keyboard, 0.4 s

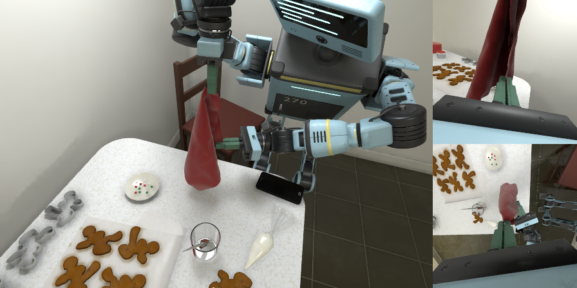R 1 321 514, 0 99 -11, 18 10 98, 2. L 27 539 543, -100 0 -9, -9 1 100, 2. Camera 722, 2 70 71, 100 -4 0

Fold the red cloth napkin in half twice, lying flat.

L> x2
